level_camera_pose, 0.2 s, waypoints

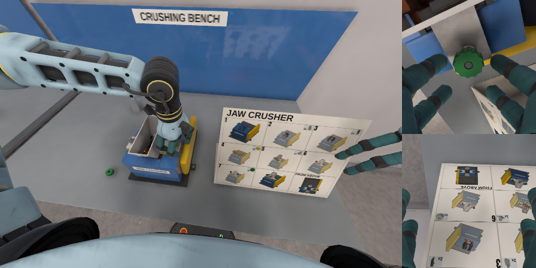R 387 273 123, 0 100 0, -100 0 9, 112, tips 19 -66 131, 19 66 131, -19 66 131, -19 -66 131. L -74 361 232, 0 100 0, 51 0 86, 41, tips 19 28 131, 19 -29 132, -19 -26 131, -19 26 131. Camera 543, 0 79 61, 100 0 0
R597568281500600500400500509112t500500500i500500500m500500500r500500500 L482590308500600500551500586041t500500500i500500500m500500500r500500500

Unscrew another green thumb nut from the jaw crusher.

L481590307500600500572500569042m500498500r500501500
